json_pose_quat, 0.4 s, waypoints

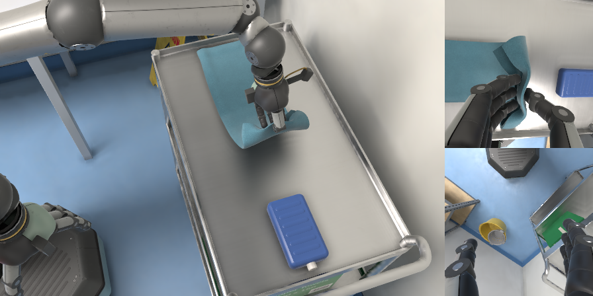R 485 31 1114, 0 0 -100, 0 100 0, 126, tips 0 -75 145, 23 74 147, 0 74 147, -23 74 147. L 687 531 991, 18 3 -98, 68 -72 10, 7, tips 0 14 145, 23 -6 147, 0 -10 148, -23 -7 147. Camera 844 -19 1812, -24 45 -86, 89 46 -1
{"right": {"position": [0.485, 0.031, 1.114], "rotation": [0.001, 0.000, -1.000, 0.001], "gripper": 0.126, "thumb": [0.000, -0.075, 0.145], "index": [0.023, 0.074, 0.147], "middle": [0.000, 0.074, 0.147], "ring": [-0.023, 0.074, 0.147]}, "left": {"position": [0.687, 0.531, 0.991], "rotation": [0.020, 0.924, 0.373, 0.088], "gripper": 0.007, "thumb": [0.000, 0.014, 0.145], "index": [0.023, -0.006, 0.147], "middle": [0.000, -0.010, 0.148], "ring": [-0.023, -0.007, 0.147]}}

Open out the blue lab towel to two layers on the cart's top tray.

{"right": {"rotation": [0.000, 0.000, -1.000, 0.000]}, "left": {"position": [0.710, 0.507, 0.930], "rotation": [0.020, 0.923, 0.372, 0.094], "gripper": 0.000, "thumb": [0.000, 0.012, 0.145], "middle": [0.000, -0.007, 0.146], "ring": [-0.023, -0.006, 0.146]}}
